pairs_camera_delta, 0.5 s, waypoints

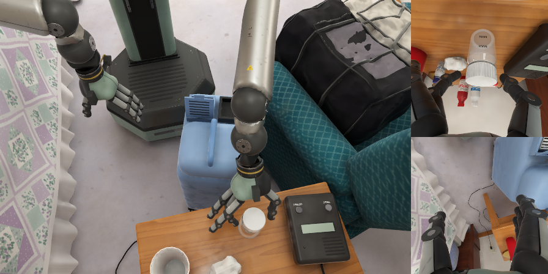R -259 -69 845, 8 55 83, 100 0 -10, 126, tips 0 -75 145, 23 74 147, 0 74 147, -23 74 147. L 117 202 755, 11 86 50, 99 -16 6, 72, tips 0 48 145, 23 -101 130, 0 -42 146, -23 -102 129. Camera 879, -2 -44 -90

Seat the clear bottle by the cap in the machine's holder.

R: position x=+0 y=+0 z=+0 | L: position x=+0 y=+0 z=+1 grip=-8 thumb thumb_x=+0 thumb_y=-5 thumb_z=+0 index index_x=+0 index_y=-2 index_z=-1 middle middle_x=+0 middle_y=+4 middle_z=+0 ring ring_x=+0 ring_y=-1 ring_z=+0
